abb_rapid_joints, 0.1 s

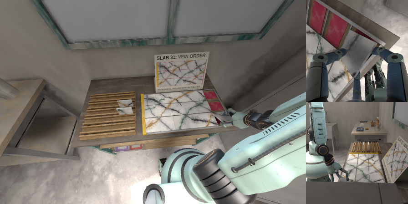R joints 63 29 134 84 26 36, 258 -315 71, 43 0 -90, -90 -1 -43, 65, tips 0 -38 147, 39 22 146, -33 19 146. Torso joints 322. Base. Head -6 57. Camera 37 203 710, 54 -5 -84, -10 -100 0
MoveAbsJ [63.5,29.2,133.9,83.6,26.0,36.5], vmax, fine, tool0;
g_MoveTo 64.9;
Set_thumb [0.0,-37.9,146.7];
Set_index [39.0,22.4,146.5];
Set_middle [-33.4,19.3,146.1];
Set_torso [322.0];
Set_base [0.0,0.0,0.0];
Set_head [-5.7,57.4];

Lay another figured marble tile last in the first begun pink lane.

MoveAbsJ [63.5,31.4,133.9,87.8,25.6,31.7], vmax, fine, tool0;
g_MoveTo 63.5;
Set_thumb [0.0,-38.4,146.6];
Set_index [37.9,19.9,146.5];
Set_middle [-33.0,19.3,145.9];
Set_head [-5.5,57.4];
